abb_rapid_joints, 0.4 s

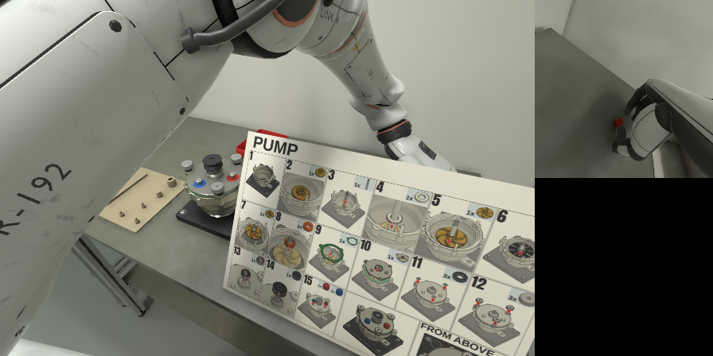R joints 29 58 66 -67 83 83, 577 -455 880, -15 2 -99, -46 -89 5, 16, tips 25 40 155, 24 93 157, 9 61 106, -14 57 94, -30 55 85. Torso joints 586. Camera 136 -216 1321, 76 17 -63, 18 -98 -5
MoveAbsJ [29.0,57.5,66.4,-67.1,82.6,82.9], vmax, fine, tool0;
g_MoveTo 15.8;
Set_thumb [24.8,40.3,154.7];
Set_index [24.4,93.4,157.0];
Set_middle [8.6,61.4,105.7];
Set_ring [-14.0,57.2,93.5];
Set_little [-30.2,55.5,85.0];
Set_torso [585.7];

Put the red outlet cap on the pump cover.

MoveAbsJ [29.1,58.8,66.3,-67.0,81.5,84.1], vmax, fine, tool0;
g_MoveTo 16.2;
Set_thumb [23.8,40.3,154.7];
Set_index [24.3,93.4,157.0];
Set_middle [8.5,61.5,105.9];
Set_little [-30.2,55.5,85.4];
